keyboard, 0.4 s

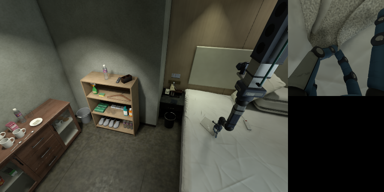R 1007 1499 1169, 0 100 0, 93 0 -38, 0, tips 0 -6 147, 99 0 141, -1 6 148, -97 0 143. Base. Camera 1529, 0 60 80, 100 0 0

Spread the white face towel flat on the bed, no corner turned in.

> r2
